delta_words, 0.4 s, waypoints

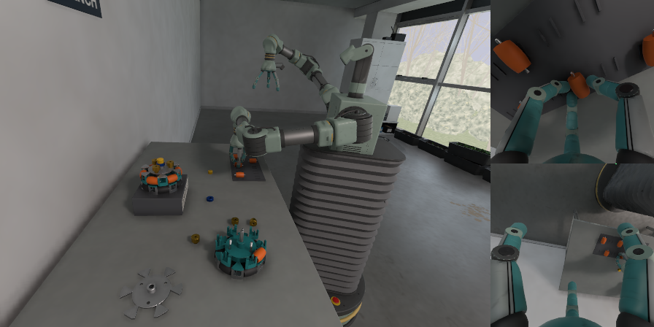R 140 148 1484, 0 100 0, -20 0 -98, 142, tips 0 -82 147, 71 41 147, -71 41 147. L -4 485 1097, 0 100 0, 11 0 -99, 22, tips 0 33 147, 10 -6 147, -10 -6 147. Base. Camera 513, 3 41 91, 100 -7 0

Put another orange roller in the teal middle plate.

L close 22t500486496i489507492m510508493 B500500500
